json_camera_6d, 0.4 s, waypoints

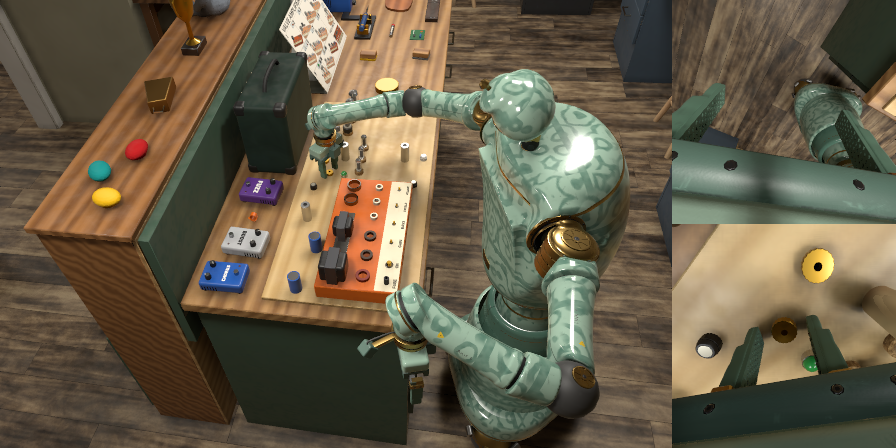R -22 -175 1874, 8 68 73, 64 -60 48, 44. L 145 287 1136, 8 68 73, -10 -72 68, 110. Base. Camera 2079, -8 -68 -73
{"right": {"position": [-0.022, -0.175, 1.874], "rotation": [-0.762, -0.431, 0.484, 0.642, -0.598, 0.480], "gripper": 0.044}, "left": {"position": [0.145, 0.287, 1.136], "rotation": [-0.992, 0.130, -0.006, -0.099, -0.723, 0.683], "gripper": 0.110}, "base": [0.000, 0.000, 0.000]}

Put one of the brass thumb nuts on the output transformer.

{"right": {"position": [-0.022, -0.172, 1.877], "rotation": [-0.765, -0.427, 0.482, 0.639, -0.596, 0.486], "gripper": 0.044}, "left": {"position": [0.145, 0.287, 1.136], "rotation": [-0.992, 0.127, -0.010, -0.100, -0.726, 0.680], "gripper": 0.110}, "base": [0.000, 0.000, 0.001]}
